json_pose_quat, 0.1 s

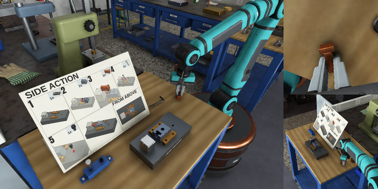R 367 -272 20, 0 0 -100, 28 -96 0, 11. Base. Camera 1114 -205 603, -72 -27 -64, -36 93 3
{"arm": {"position": [0.367, -0.272, 0.020], "rotation": [0.002, 0.990, 0.142, 0.000], "gripper": 0.011}, "base": [0.000, 0.000, 0.000]}

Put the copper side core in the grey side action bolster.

{"arm": {"position": [0.385, -0.273, 0.048], "rotation": [0.002, 0.979, 0.205, 0.001], "gripper": 0.000}}
